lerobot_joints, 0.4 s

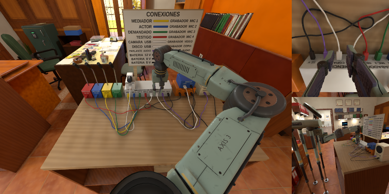R joints 58 109 -86 95 105 -86 35, 771 -75 90, 13 1 -99, -5 100 0, 27. Torso joints 616. Base. Head 0 41. Camera 240 0 504, 75 0 -66, 0 -100 0
{"j1.pos": 58.4, "j2.pos": 109.2, "j3.pos": -85.7, "j4.pos": 94.8, "j5.pos": 105.5, "j6.pos": -86.1, "j7.pos": 34.9, "grip.pos": 22, "t1.pos": 616.4, "forward.pos": 0.0, "left.pos": 0.0, "turn_left.pos": 0.0, "pan.pos": 0.1, "tilt.pos": 41.2}

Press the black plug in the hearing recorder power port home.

{"j1.pos": 61.1, "j2.pos": 108.8, "j3.pos": -80.4, "j4.pos": 98.9, "j5.pos": 105.6, "j6.pos": -89.9, "j7.pos": 37.6, "grip.pos": 22, "t1.pos": 616.4, "forward.pos": 0.0, "left.pos": 0.0, "turn_left.pos": 0.0, "pan.pos": 0.1, "tilt.pos": 41.2}
